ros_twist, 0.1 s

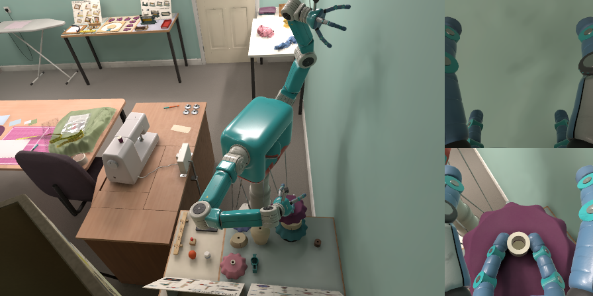R 341 -307 1186, 2 85 -52, 70 -38 -61, 82, tips 0 -73 123, 72 0 123, 0 22 127, -22 0 127. L 308 108 1800, 98 -14 -13, -6 -89 46, 126, tips 0 73 123, 73 0 123, 0 -73 123, -73 0 123. Base. Camera 644 -1058 2326, -47 54 -70, 82 57 -11

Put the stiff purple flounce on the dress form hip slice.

right_twist: {linear: {x: -0.039, y: 0.193, z: 0.013}, angular: {x: 0.01, y: 0.03, z: 0.39}}
right_gripper: {position: 0.078}
right_thumb: {thumb_x: 0.000, thumb_y: 0.000, thumb_z: 0.000}
right_index: {index_x: 0.000, index_y: 0.000, index_z: 0.000}
right_middle: {middle_x: 0.000, middle_y: 0.000, middle_z: 0.000}
right_ring: {ring_x: 0.000, ring_y: 0.000, ring_z: 0.000}
left_twist: {linear: {x: 0.000, y: 0.000, z: 0.000}, angular: {x: 0.00, y: 0.00, z: 0.00}}
left_gripper: {position: 0.126}
left_thumb: {thumb_x: 0.000, thumb_y: 0.000, thumb_z: 0.000}
left_index: {index_x: 0.000, index_y: 0.000, index_z: 0.000}
left_middle: {middle_x: 0.000, middle_y: 0.000, middle_z: 0.000}
left_ring: {ring_x: 0.000, ring_y: 0.000, ring_z: 0.000}
cmd_vel: {linear: {x: 0.000, y: 0.000}, angular: {z: 0.00}}
